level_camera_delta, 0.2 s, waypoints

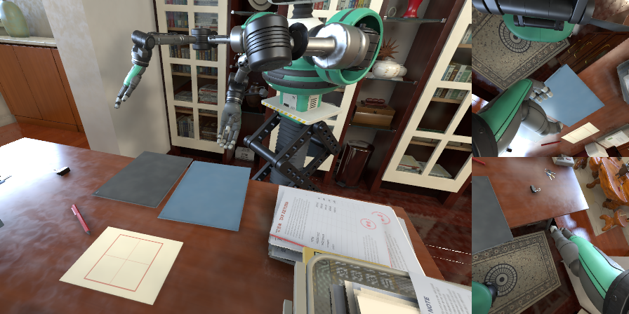R -358 272 880, 32 94 13, -88 34 -33, 30, tips 55 104 75, 27 144 96, 5 153 102, -18 145 97, -40 121 88. L -11 330 685, -26 32 -91, -8 -95 -31, 60, tips 15 -10 125, 21 -83 125, 4 -86 125, -12 -85 122, -27 -84 110. Camera 446, 2 51 86, 100 -5 0

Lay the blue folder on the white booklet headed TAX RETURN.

R500500500500500500501t500500500i500500500m500500501r500500500l499502497 L504531524495501501492t500498500i500504500m500504500r500502500l500501500
